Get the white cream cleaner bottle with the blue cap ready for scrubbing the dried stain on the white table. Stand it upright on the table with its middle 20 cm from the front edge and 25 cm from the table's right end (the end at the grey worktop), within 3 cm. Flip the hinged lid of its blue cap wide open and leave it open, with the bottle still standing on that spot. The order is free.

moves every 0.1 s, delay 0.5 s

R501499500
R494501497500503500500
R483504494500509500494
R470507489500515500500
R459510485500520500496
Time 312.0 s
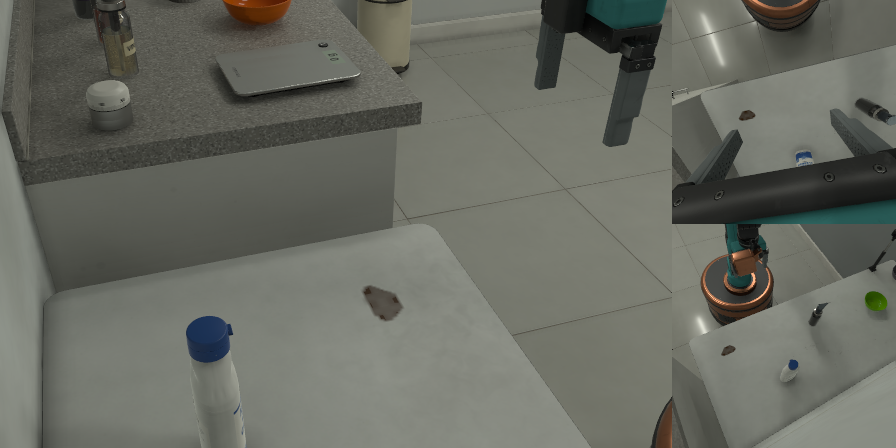C536 R557584413500600500530500405110

R453511483500523500500
R450512481500525500497
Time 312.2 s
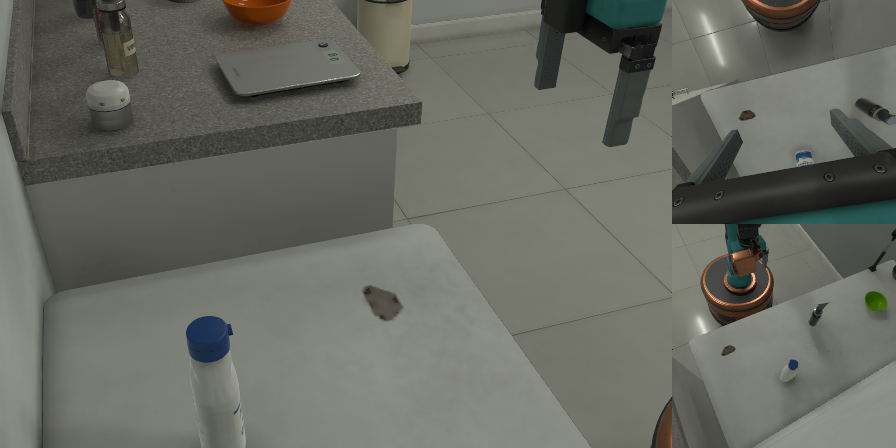C536 R557584413500600500530500404110

R450513481500525500500
R450513480500525501496
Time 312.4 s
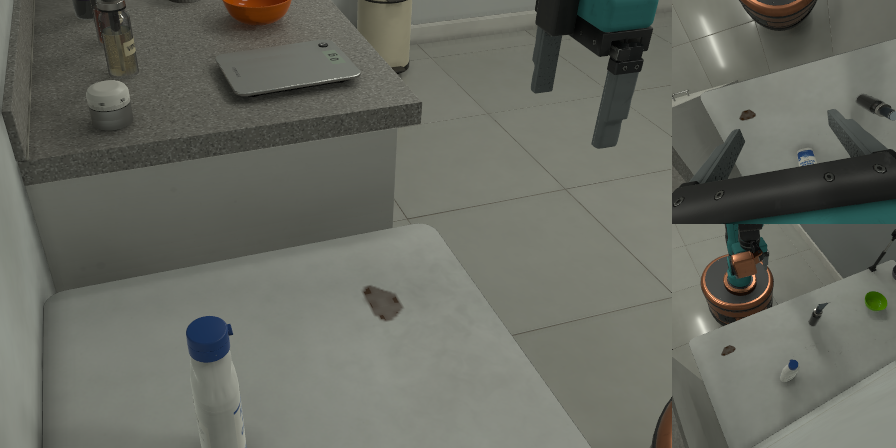C536 R554585412500600500525500403104

R450513481500525501500
R450513482500525501497
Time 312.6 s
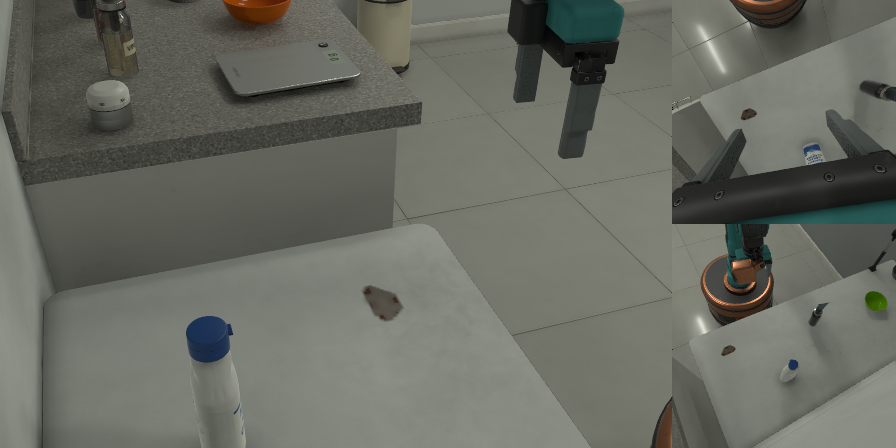C536 R547587409500600500514500401100

R450513482500525500500
R449513482500525500496
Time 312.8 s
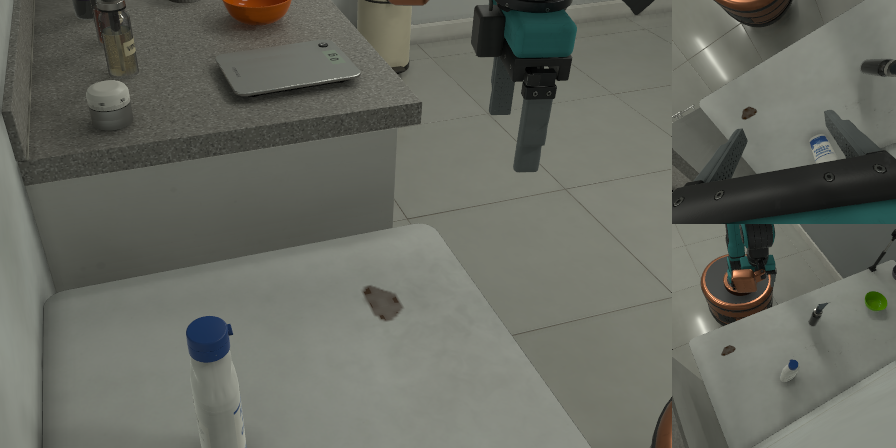C536 R539589407501600500500500400097

R449513481500525500500
R450513481500525500497
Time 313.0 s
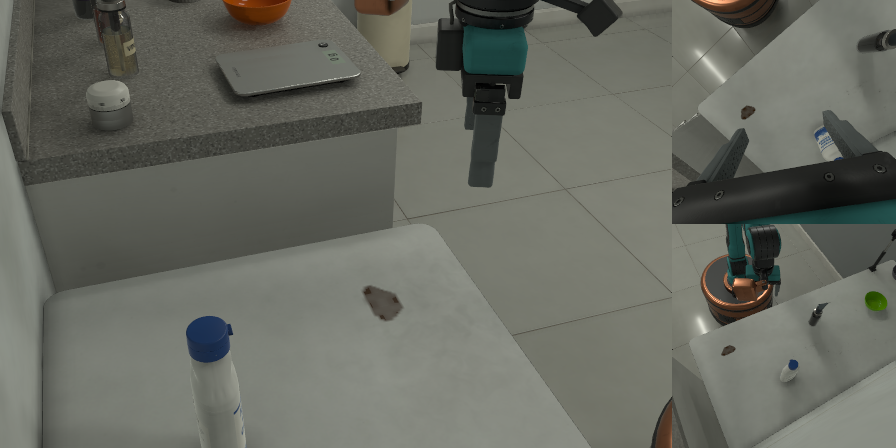C536 R530591404501600500486500401093

R450512481500525501500
R450512481500525501496
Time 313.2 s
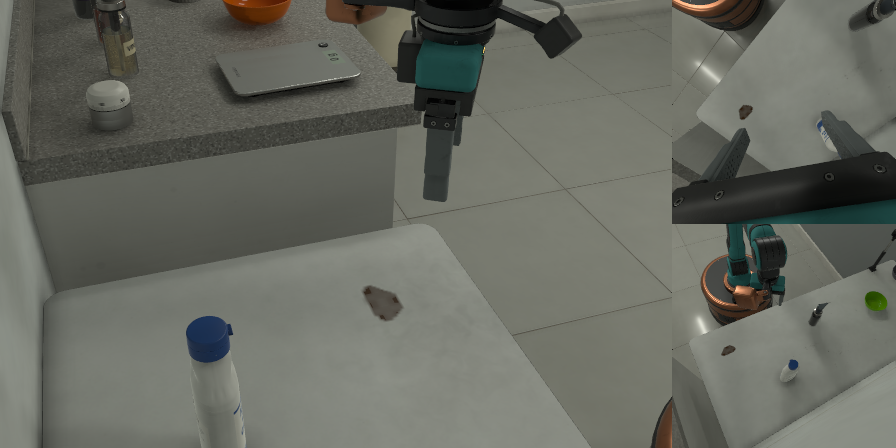C536 R520594400500600500469500405090

R449513481500525501500
R449513481500525500497
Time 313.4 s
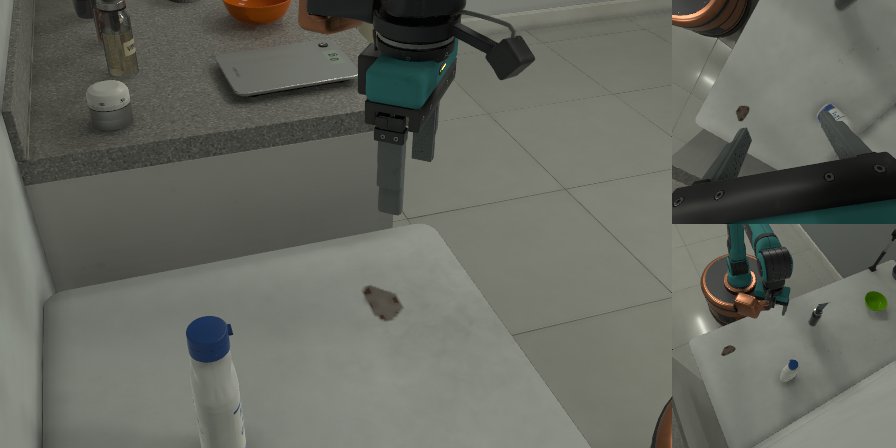C536 R512596397501600500456501410086

R449513481500525500500
R450513481500525500496
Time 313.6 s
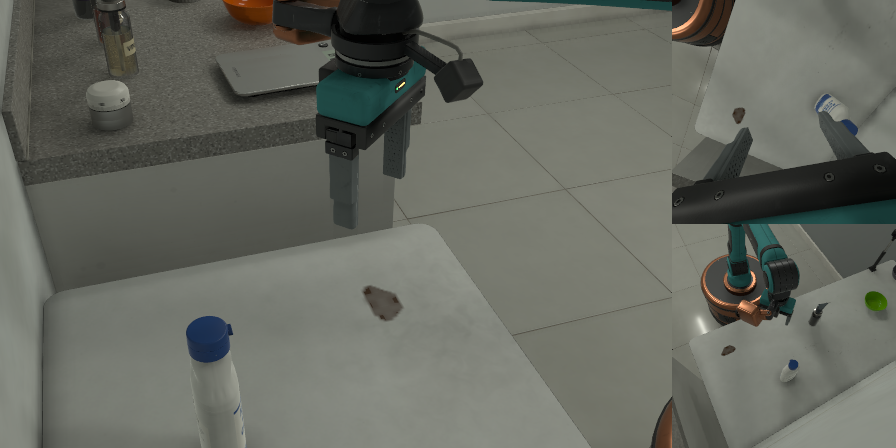C536 R505598395501600500447501416083

R452517482500524500500
R453523482500523500500
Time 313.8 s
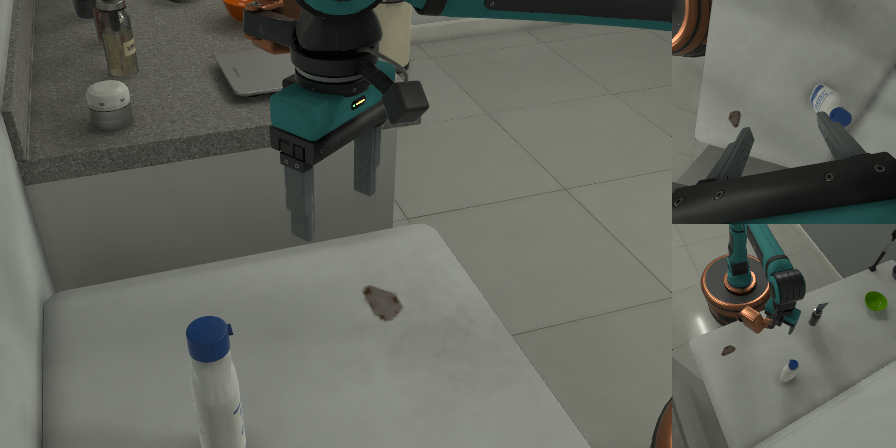C536 R497600392500600500435501424079

R462529486499519500500
R475532490499513500500
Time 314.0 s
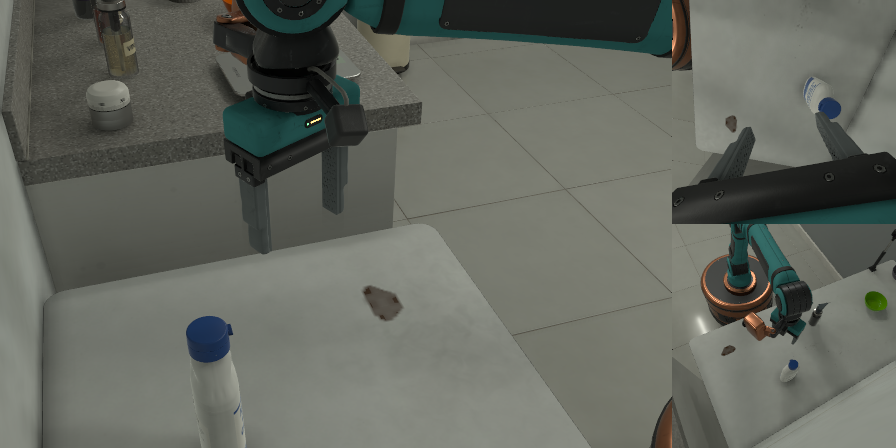C536 R489602390500600500425501434076

R488526495
R496515498
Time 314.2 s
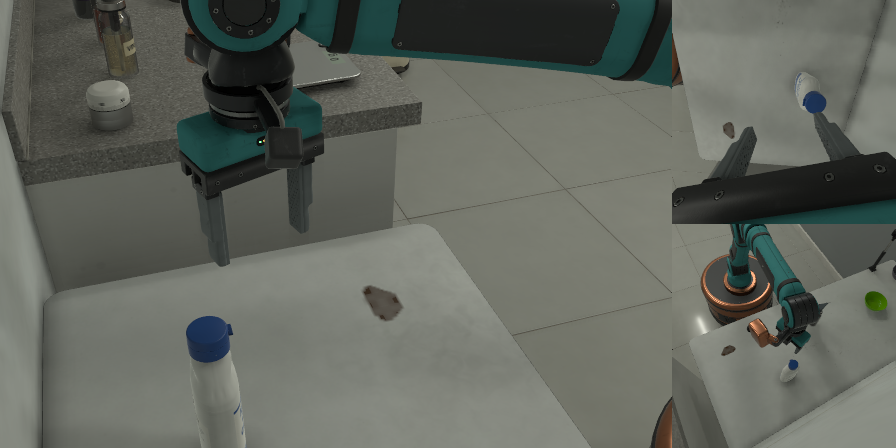C536 R481604387501600501417501445072

R499506499500501501500
hold
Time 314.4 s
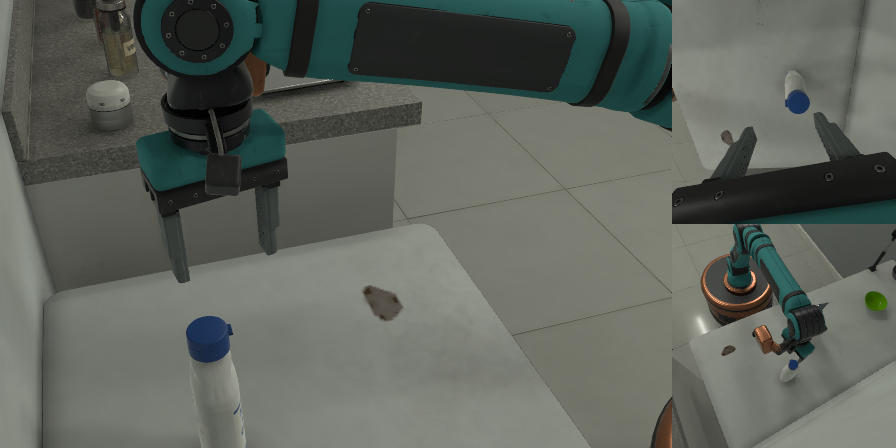C536 R473608384501600500410501456072

hold
hold
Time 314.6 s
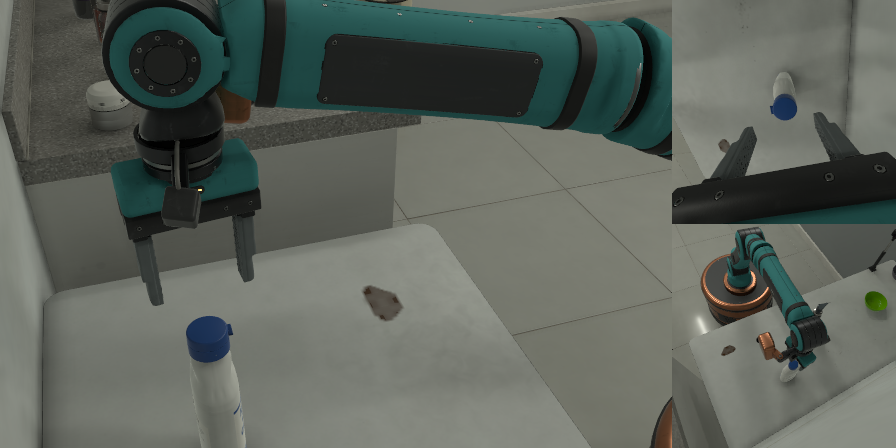C536 R468615382501600500407501463072

hold
hold
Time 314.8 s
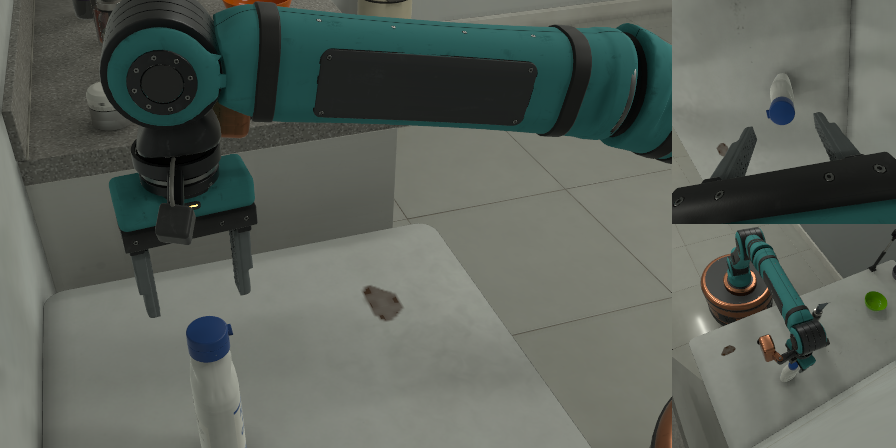C536 R468616382501600500407501464072

R502498500
hold
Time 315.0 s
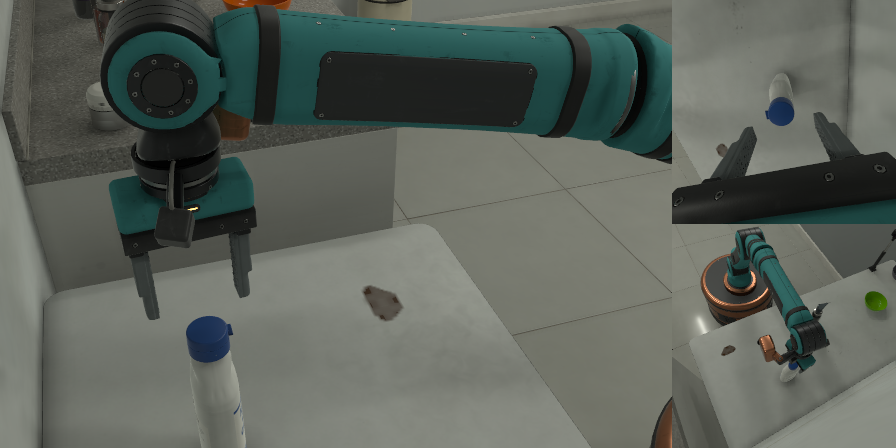C536 R468617382500600500407500464072

R502497500
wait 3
R502500499
R503507500500502500500
R504516500500503500495
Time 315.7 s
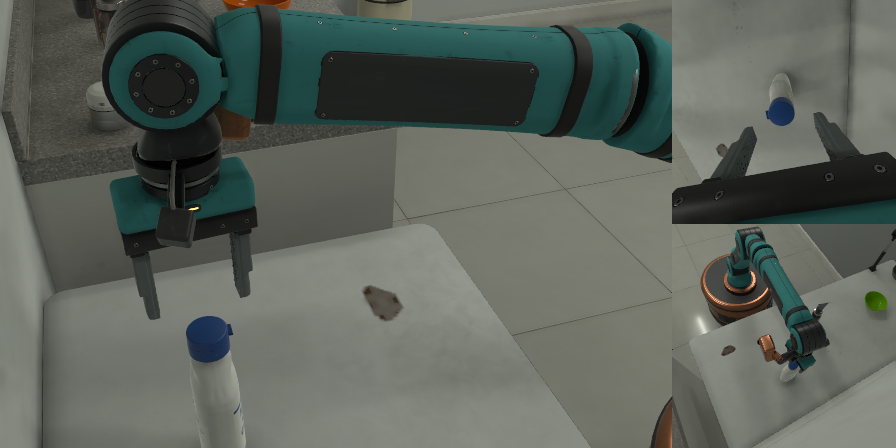C536 R468616382500600500407500464072

R504524500500505500500
R505528500500505500493
R504527500
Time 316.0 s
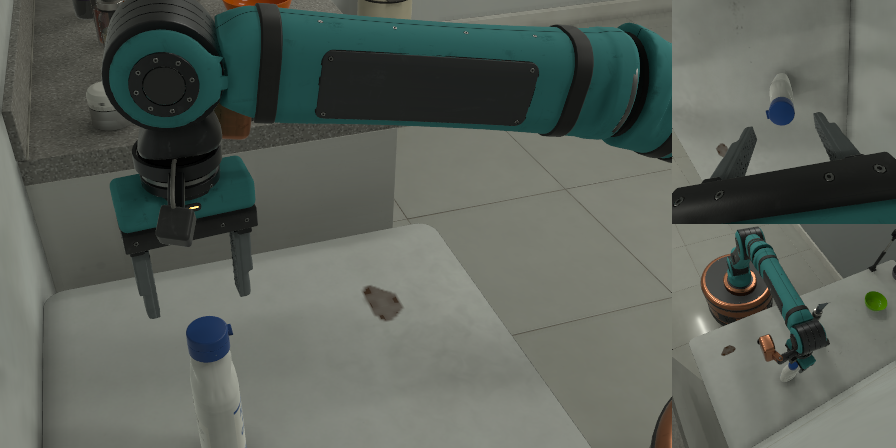C536 R468616382500600500407500464072

R503523500
R502514500
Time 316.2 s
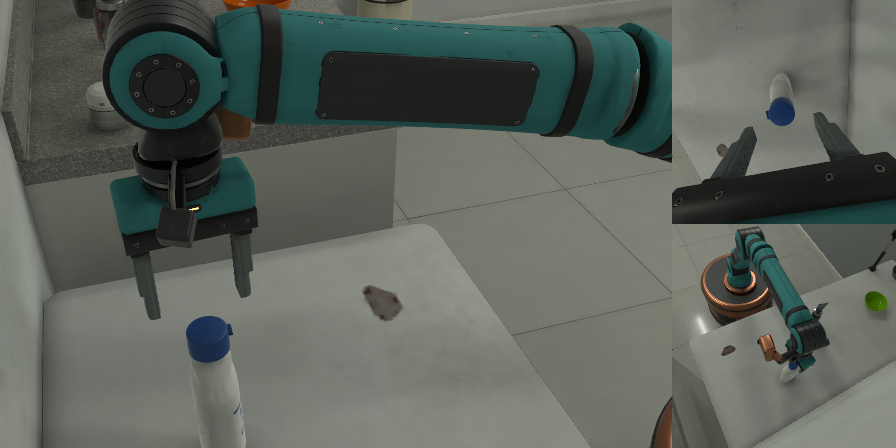C536 R468617382500600500407500464072

hold
hold
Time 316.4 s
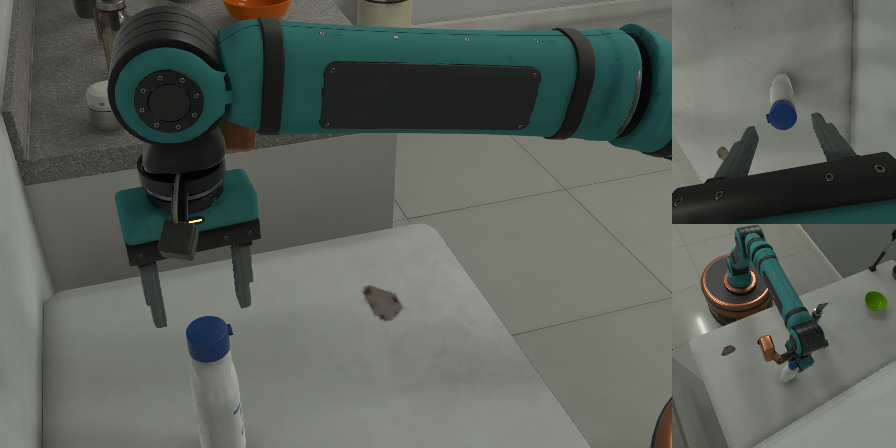C536 R469621382500600500406500466067

R501499500500500500460
R501499500500500500460
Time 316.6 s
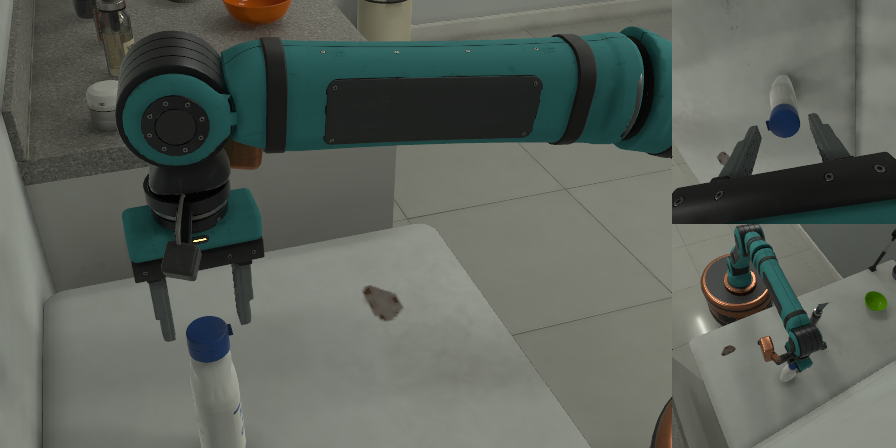C536 R469625382500600500405500469060

R501499500500500500460
R501499500500500500490
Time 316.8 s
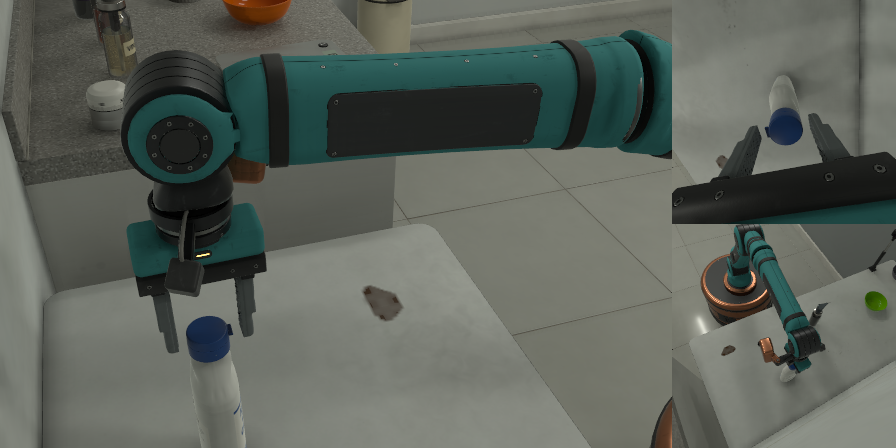C536 R469629382500600500405500469060

R501499500500500500490
R501499500500500500490
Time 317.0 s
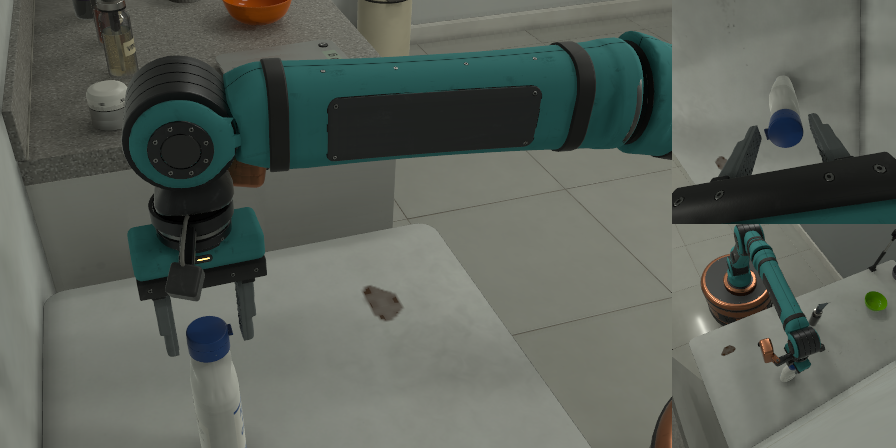C536 R469629382500600500405500469060

hold
hold
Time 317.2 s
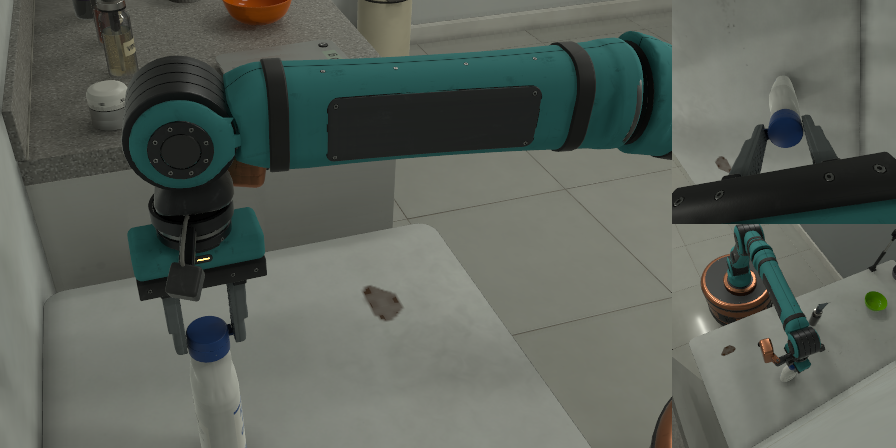C536 R469629382500600500405500469043

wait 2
R503488502
R505478504
R510471511
R515470516
R513477514
hold
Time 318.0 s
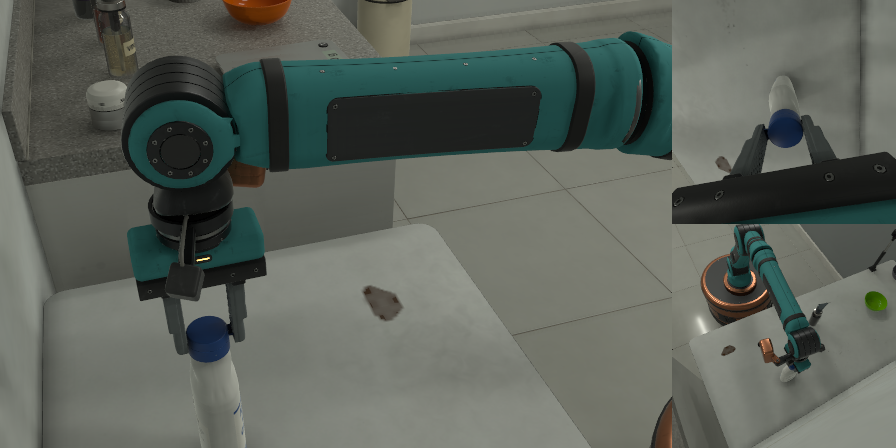C536 R469629382501600500405500469043

hold
R502495500
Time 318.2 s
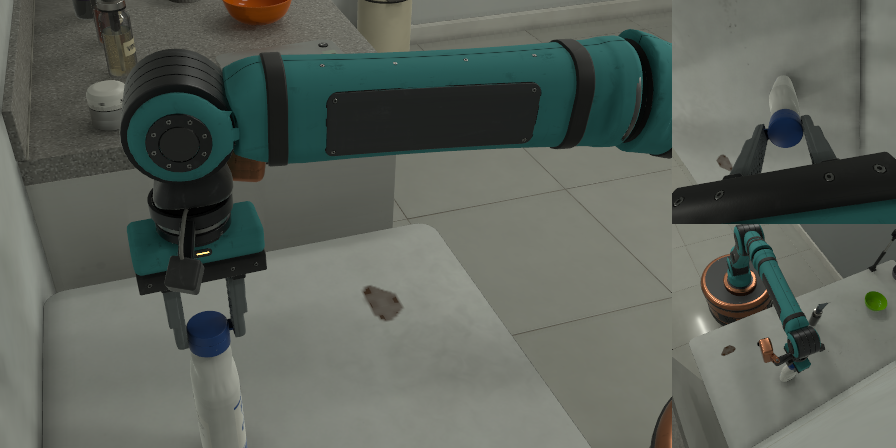C536 R470627383501600500405501469043

hold
hold
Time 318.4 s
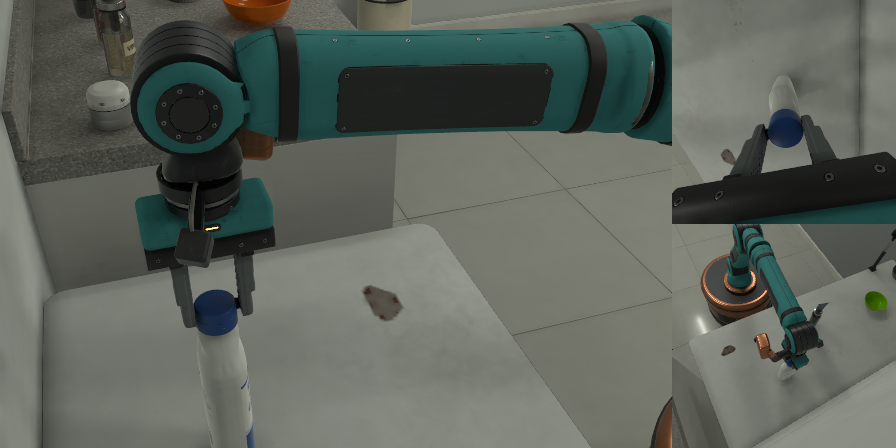C536 R472622386500600500405500469043

hold
R508497509500497501500
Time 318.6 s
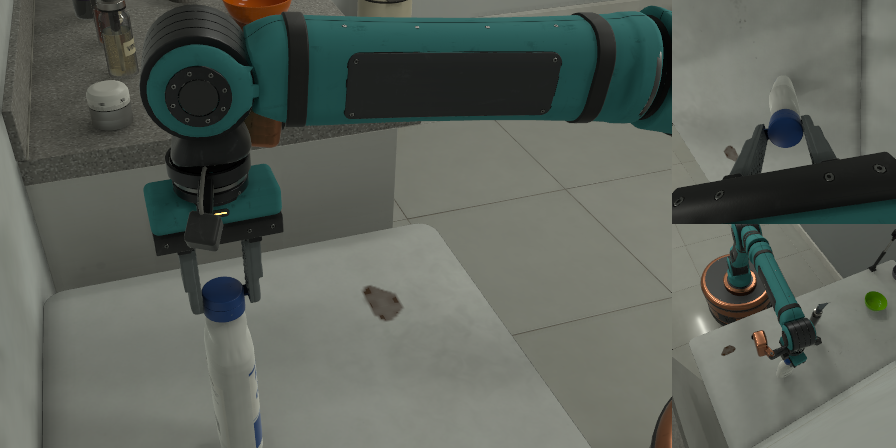C536 R473621387501600500405501469043

R515497518500494501500
R527496532500490500500
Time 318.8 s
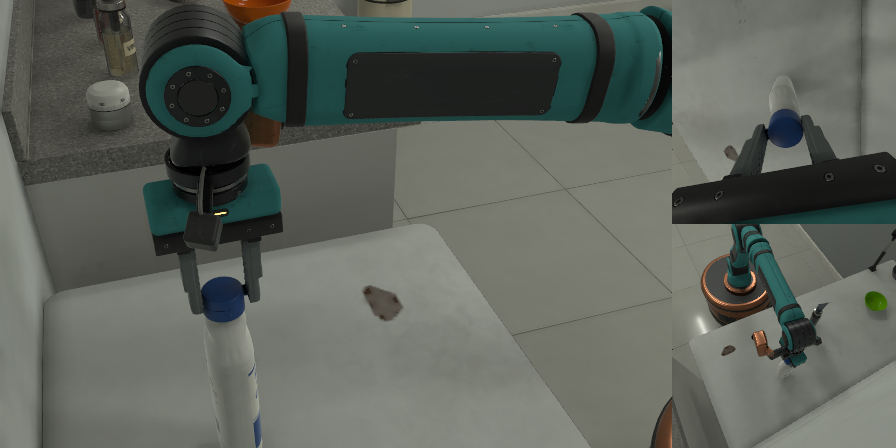C536 R473621387501600500405501469043

R535495541500487500500
R541496547500485500500
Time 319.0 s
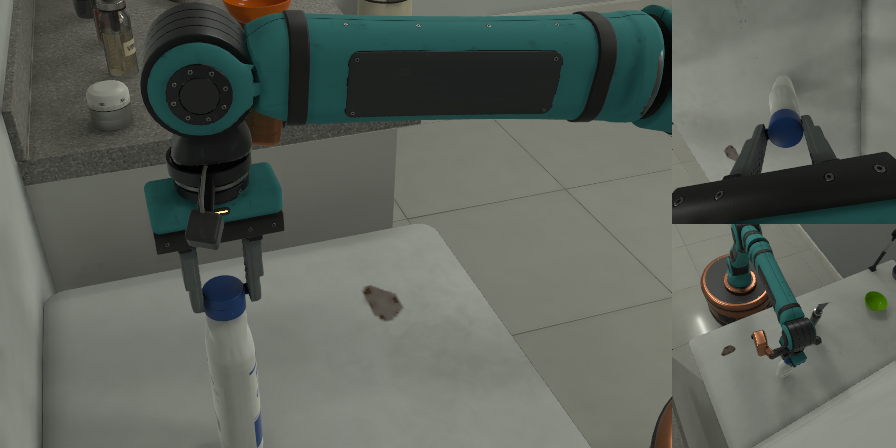C536 R473620387501600500405501469043

R544495549501483500500
R544495551501483500500
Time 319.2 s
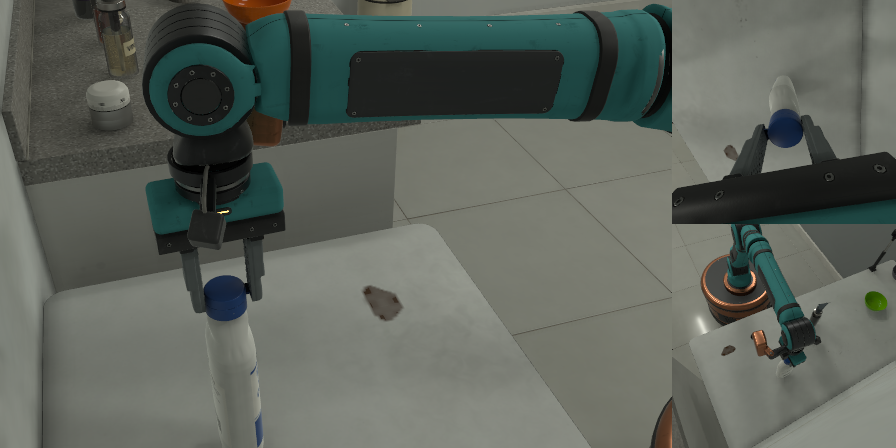C536 R474621388500600500405500468043

R544496552501482500500
R543496552500483500500
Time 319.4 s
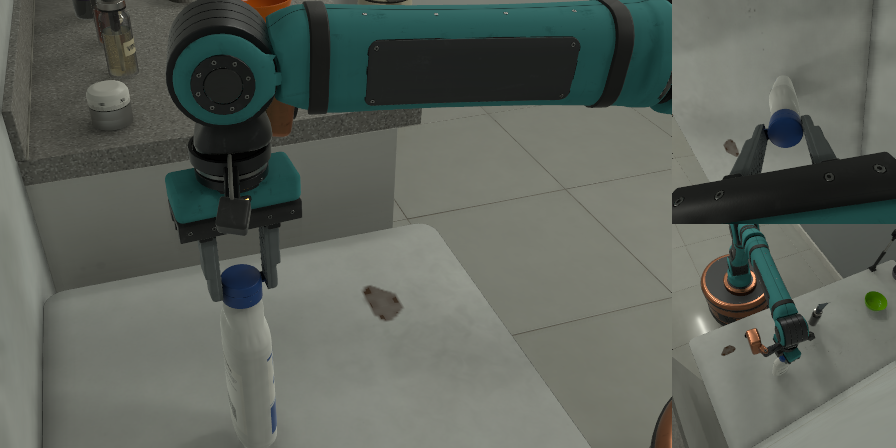C536 R478621393500600500407500463043

R542498550500483500500
R536504542500486500500
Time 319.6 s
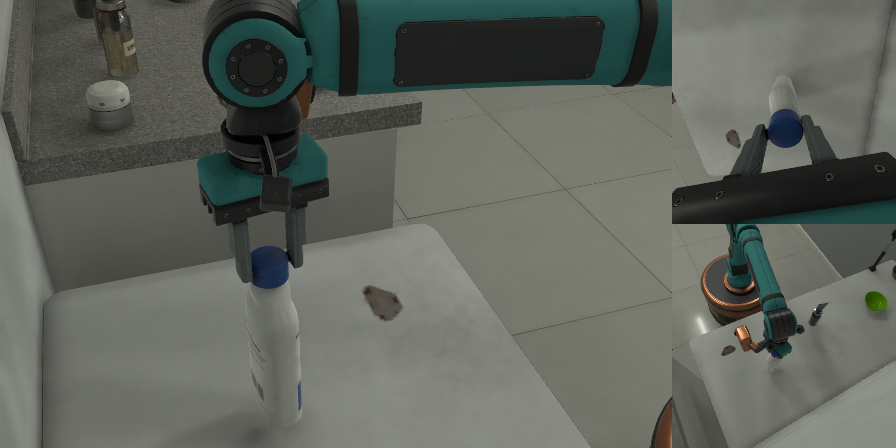C536 R486621403500600500412500453043

R528512532500489500500
R518518519
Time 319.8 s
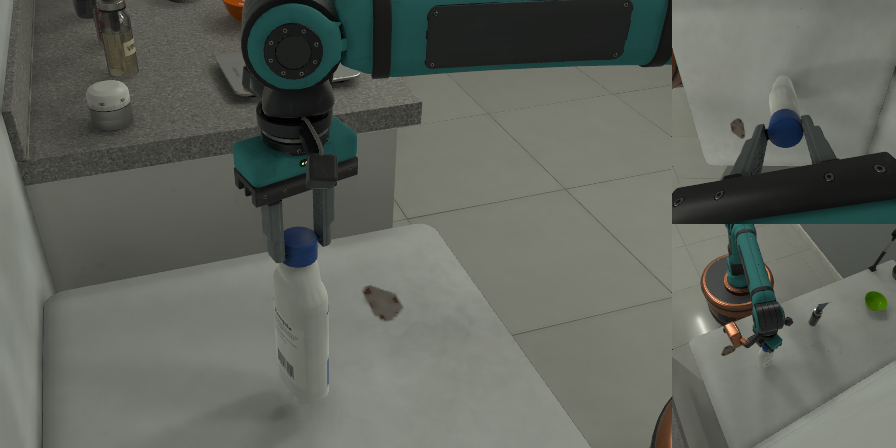C536 R493620411500600500417500444043

R510521509
R504518503
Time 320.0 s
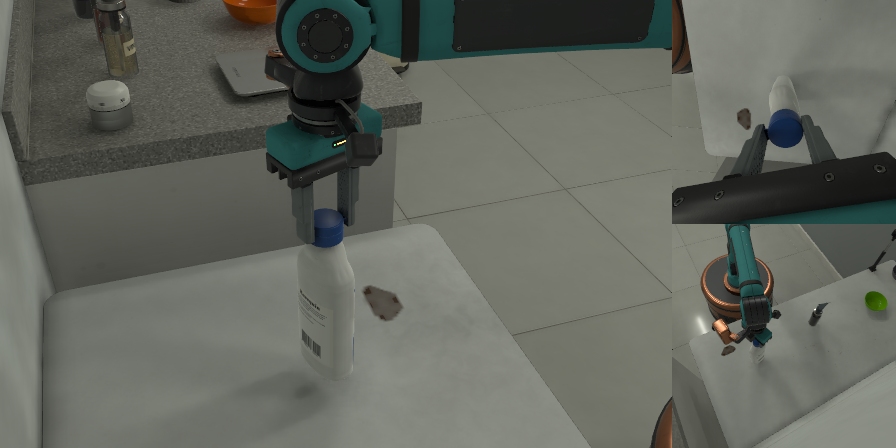C536 R498620417500600500421500438043

R502514500
R502507500
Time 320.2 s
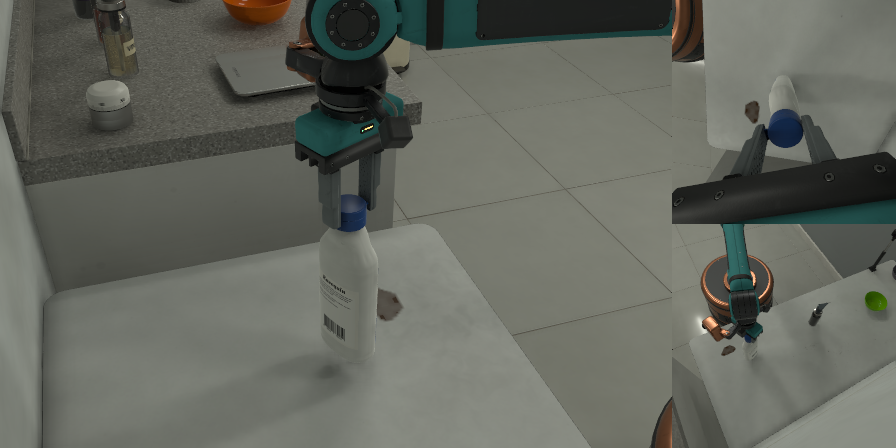C536 R504622424500600500427500432043

R502503500
hold
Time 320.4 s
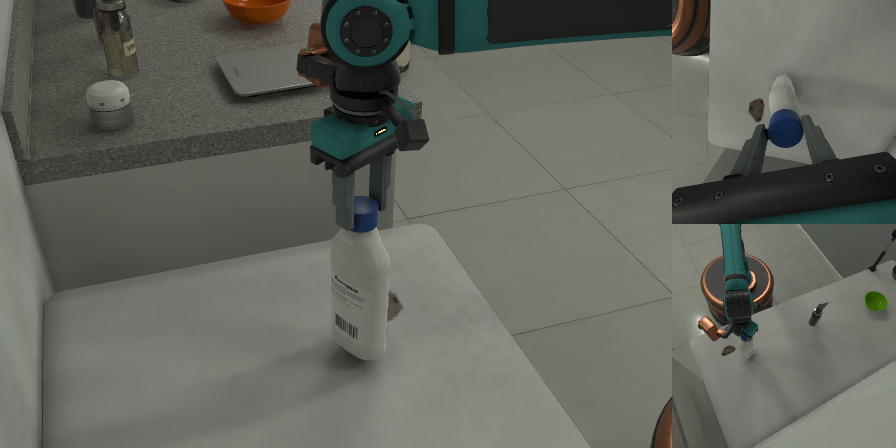C536 R507625427500600500429500429043

hold
R501503499503500498500
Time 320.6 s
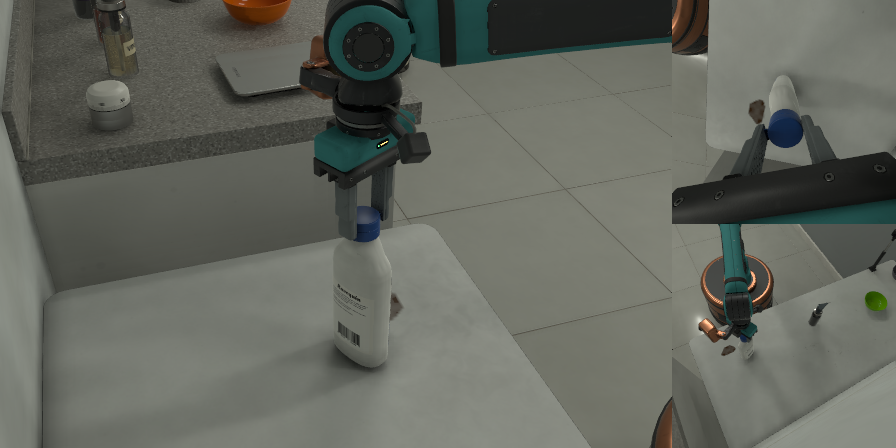C536 R507629428500600500429500429043

R501503499505500495500
R502502500509500492500
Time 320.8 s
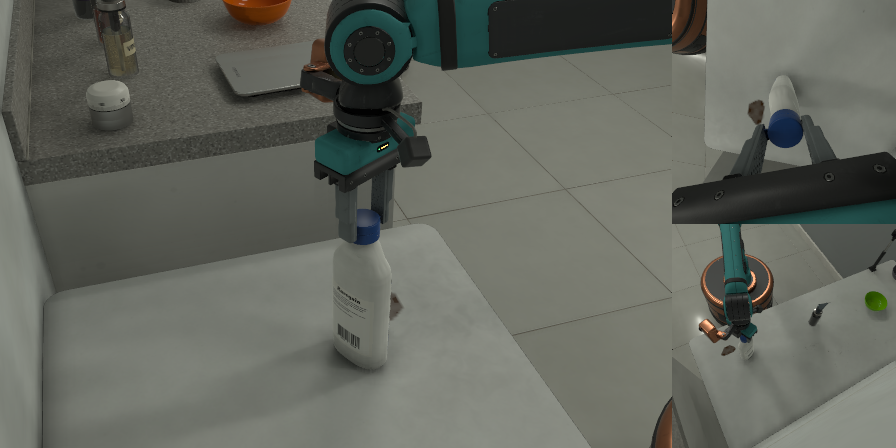C536 R507629428500600500429500429043

R502501500512500488500
R502500500515500485500
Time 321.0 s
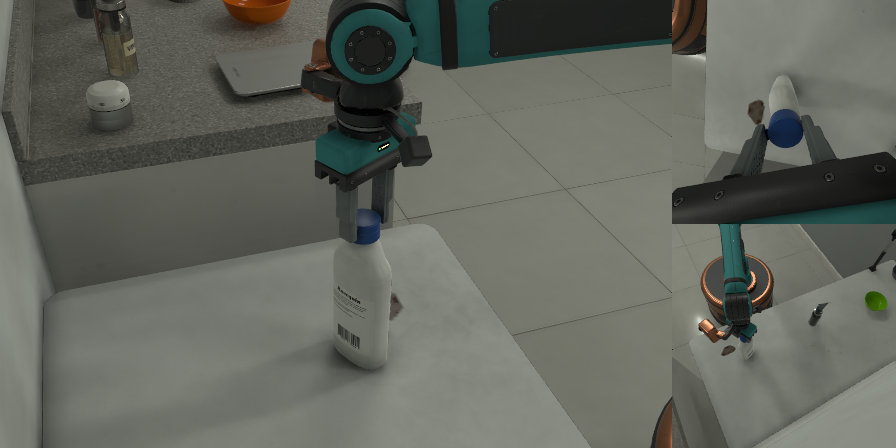C536 R507629428500600500429500429043

R502498500517500483500
R502498500518500482500
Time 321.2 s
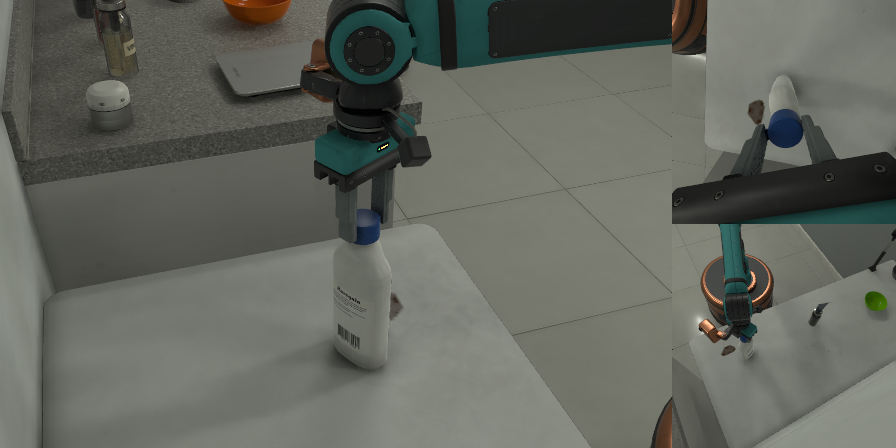C536 R507629428500600500429500429043

R502497499519500482500
R501497499519500481500
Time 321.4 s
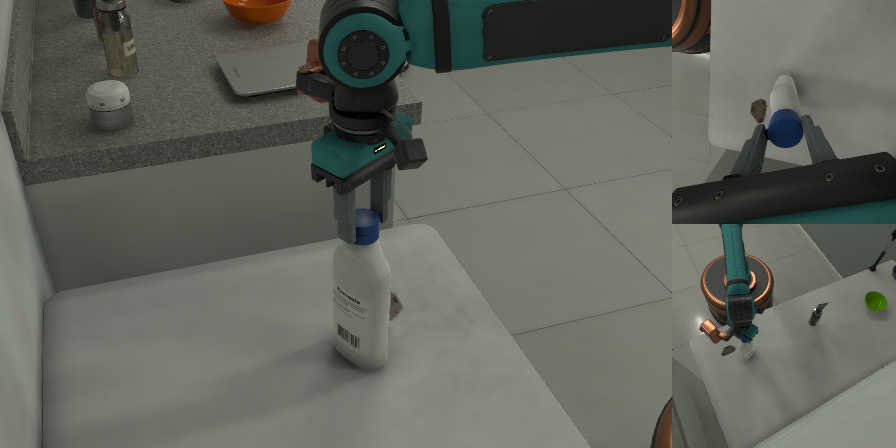C536 R507629428504600504429505429044

R501497499518500482500
R501498499514500487500
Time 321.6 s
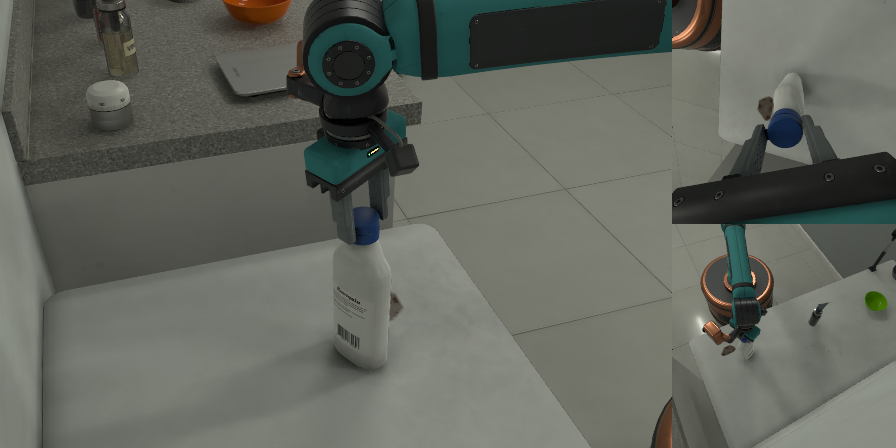C536 R507629428511599511430516430044

hold
R502501500504500496500
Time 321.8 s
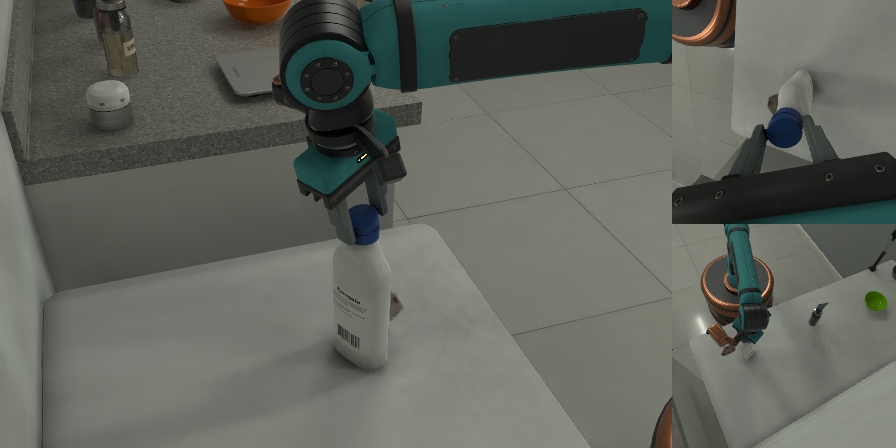C536 R507628428522595523433532433046

R502502500
hold
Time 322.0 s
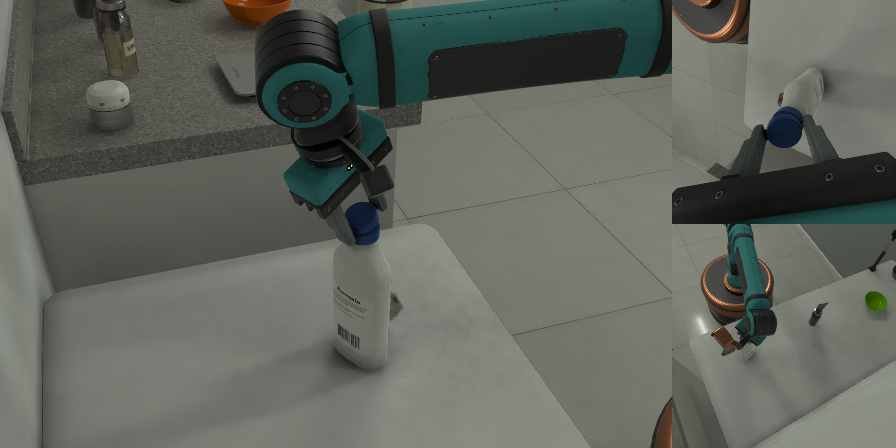C536 R507627427529591529436541436047

hold
R501497499500500500500
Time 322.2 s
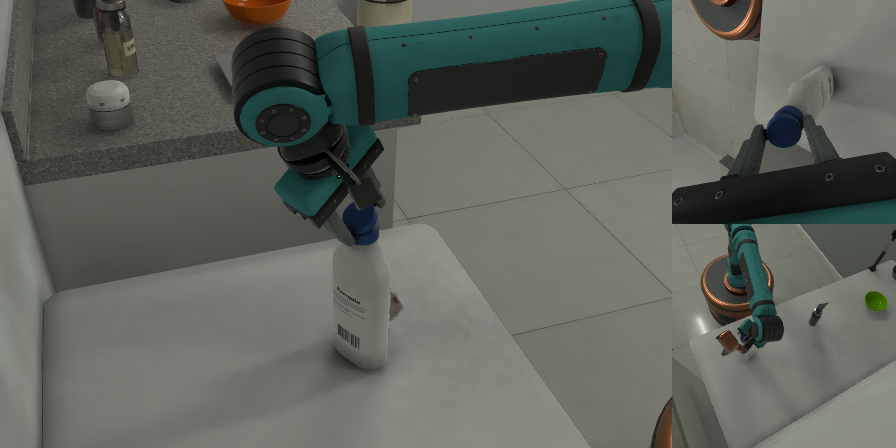C536 R507626427536586536439551439047

hold
hold
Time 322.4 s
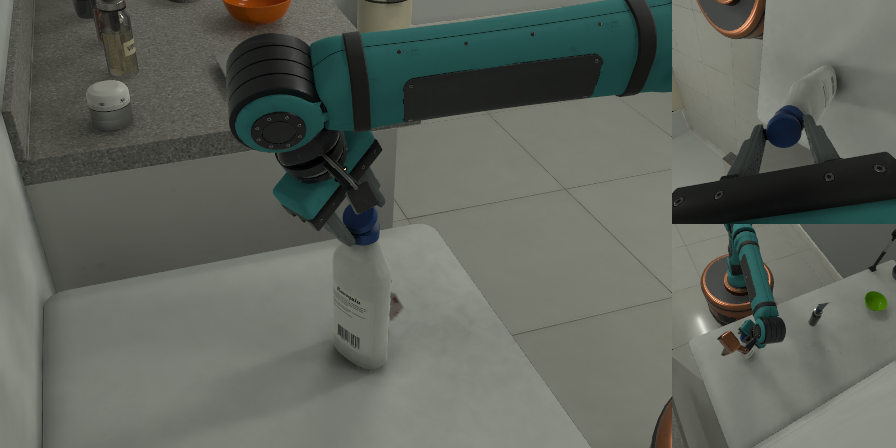C536 R507626427536585537440552439047

R501500500500500500490
R501501500500500500490
R502502500501500500490
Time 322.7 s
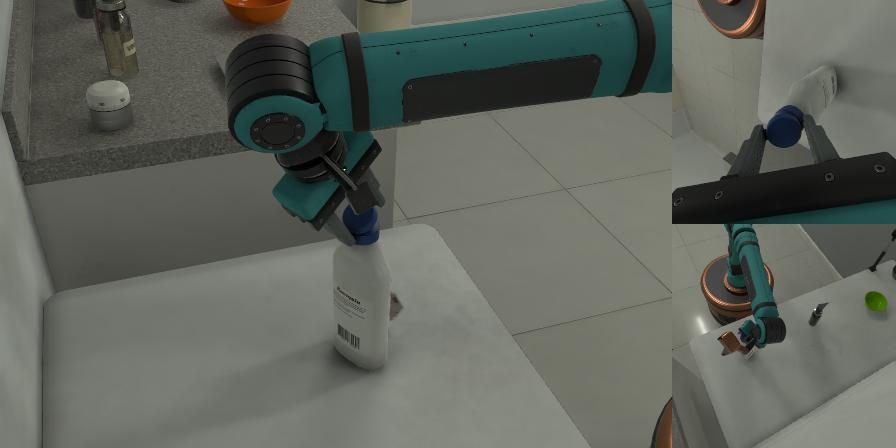C536 R507626427537585537440552440047

R502503501501500500515
R502503501501500499511
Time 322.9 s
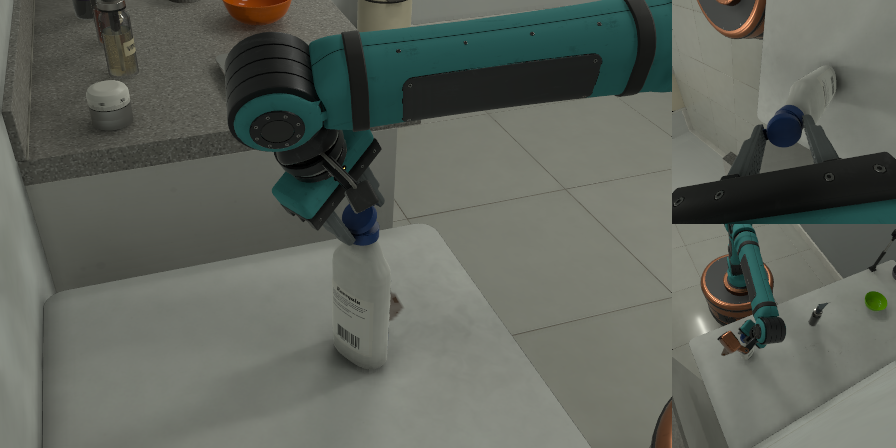C536 R507626427536586537440552439045

hold
hold
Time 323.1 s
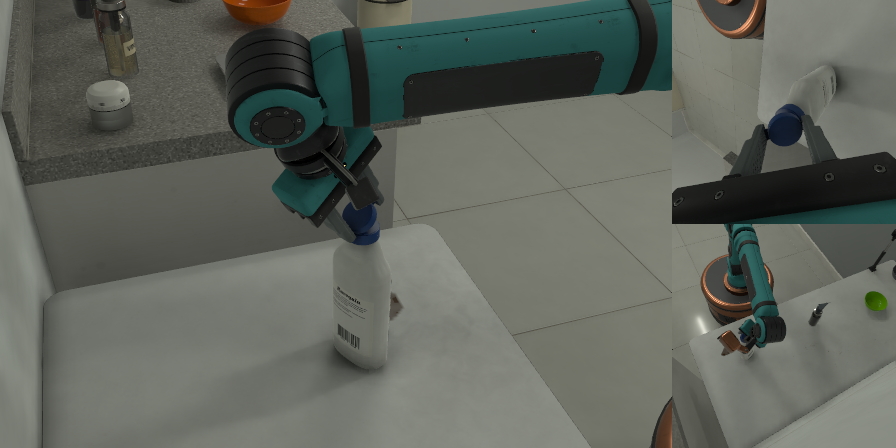C536 R507625427536586537440551439044

R502499499499500501500
R502500500496500504500
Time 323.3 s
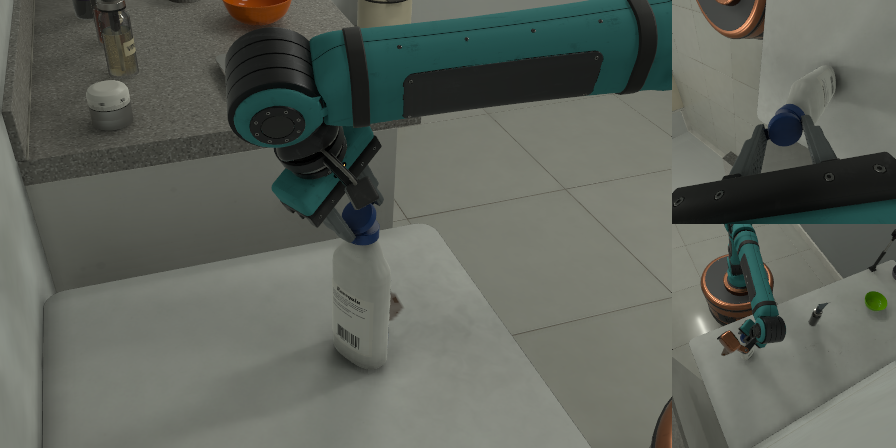C536 R507625427536586537440551439044

R503500501490500509500
R503500500486500514500
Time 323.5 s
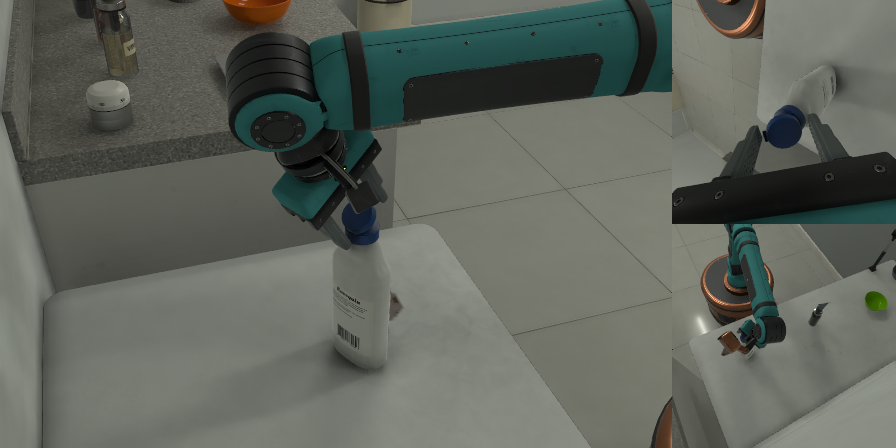C536 R507626427536586537440552439055

R501498498483500516500
R497495494482500518500
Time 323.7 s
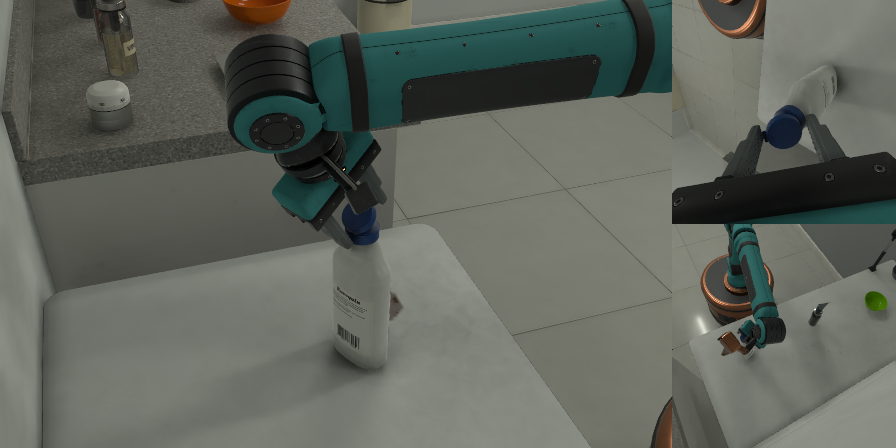C536 R507626427537585537440552439055

R492490491482500518500
R490485488482500518500
